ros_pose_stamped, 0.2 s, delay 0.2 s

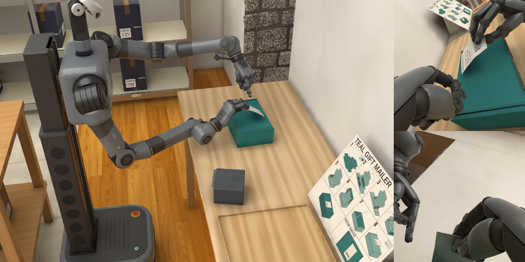R 675 -1 940, 87 44 -23, 25 0 97, 0, tips 17 44 123, 24 56 125, 6 59 125, -14 61 120. L 717 161 929, 3 -7 -100, -48 87 -7, 0, tips 35 -77 95, 29 -105 124, 6 -40 65, -13 -38 59. Base. Camera 301 -1682 2021, 8 81 -57, 99 -12 -3
right_pose: {position: {x: 0.6753, y: -0.0007, z: 0.9401}, orientation: {x: 0.448, y: 0.644, z: 0.545, w: 0.295}}
right_gripper: {position: 0.0000}
right_thumb: {thumb_x: 0.0165, thumb_y: 0.0444, thumb_z: 0.1230}
right_index: {index_x: 0.0242, index_y: 0.0555, index_z: 0.1247}
right_middle: {middle_x: 0.0056, middle_y: 0.0590, middle_z: 0.1245}
right_ring: {ring_x: -0.0139, ring_y: 0.0614, ring_z: 0.1201}
left_pose: {position: {x: 0.7173, y: 0.1606, z: 0.9293}, orientation: {x: -0.251, y: 0.967, z: -0.037, w: 0.006}}
left_gripper: {position: 0.0000}
left_thumb: {thumb_x: 0.0353, thumb_y: -0.0772, thumb_z: 0.0946}
left_index: {index_x: 0.0289, index_y: -0.1048, index_z: 0.1238}
left_middle: {middle_x: 0.0056, middle_y: -0.0404, middle_z: 0.0646}
left_ring: {ring_x: -0.0130, ring_y: -0.0379, ring_z: 0.0594}
base: {forward: 0.0000, left: 0.0000, turn_left: 0.000}

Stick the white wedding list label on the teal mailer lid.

right_pose: {position: {x: 0.6683, y: -0.0008, z: 0.9178}, orientation: {x: 0.448, y: 0.645, z: 0.545, w: 0.295}}
right_gripper: {position: 0.0004}
right_thumb: {thumb_x: 0.0170, thumb_y: 0.0449, thumb_z: 0.1225}
right_index: {index_x: 0.0243, index_y: 0.0551, index_z: 0.1242}
right_middle: {middle_x: 0.0056, middle_y: 0.0589, middle_z: 0.1239}
right_ring: {ring_x: -0.0138, ring_y: 0.0614, ring_z: 0.1201}
left_pose: {position: {x: 0.7324, y: 0.1265, z: 0.9254}, orientation: {x: -0.229, y: 0.973, z: -0.031, w: 0.005}}
left_thumb: {thumb_x: 0.0356, thumb_y: -0.0775, thumb_z: 0.0945}
left_index: {index_x: 0.0291, index_y: -0.1093, index_z: 0.1213}
left_middle: {middle_x: 0.0056, middle_y: -0.0404, middle_z: 0.0645}
left_ring: {ring_x: -0.0128, ring_y: -0.0379, ring_z: 0.0593}
